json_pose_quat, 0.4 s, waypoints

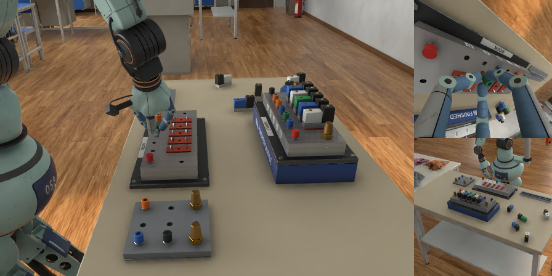R 323 22 915, 3 42 -91, 6 90 42, 12, tips 0 -12 145, 14 6 146, -14 6 146. Base. Camera 381 -812 1294, 7 89 -44, 100 -9 -2
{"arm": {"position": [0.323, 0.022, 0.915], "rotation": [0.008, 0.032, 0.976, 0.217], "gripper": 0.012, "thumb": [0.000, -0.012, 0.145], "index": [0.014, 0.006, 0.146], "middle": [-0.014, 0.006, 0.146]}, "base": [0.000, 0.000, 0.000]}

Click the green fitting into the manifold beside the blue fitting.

{"arm": {"position": [0.314, 0.033, 0.901], "rotation": [0.007, 0.031, 0.970, 0.240], "gripper": 0.000, "index": [0.009, 0.005, 0.144], "middle": [-0.009, 0.006, 0.145]}}
